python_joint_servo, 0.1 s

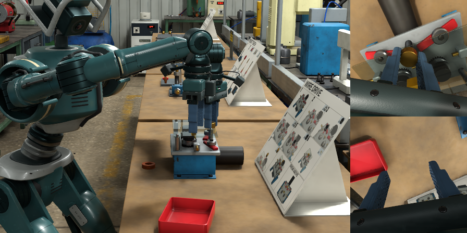R joints 108 28 -90 65 -79 104 -151, 559 -187 196, 0 0 -100, -17 99 0, 61. L joints 105 23 -93 84 -77 94 52, 497 79 134, 0 0 -100, -16 -99 0, 25. Torso joints 326. Base. Camera 1095 -1500 554, -40 89 -23, 91 41 1
right.servo_j([1.877, 0.480, -1.565, 1.134, -1.380, 1.817, -2.631])
right.gripper.move(0.061)
left.servo_j([1.826, 0.397, -1.620, 1.459, -1.346, 1.644, 0.907])
left.gripper.move(0.025)
torso.move(0.326)
base.move(0.000, 0.000, 0.000)

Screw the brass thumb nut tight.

right.servo_j([1.876, 0.480, -1.565, 1.133, -1.380, 1.816, -2.633])
left.servo_j([1.801, 0.396, -1.587, 1.454, -1.370, 1.663, 0.438])
left.gripper.move(0.000)
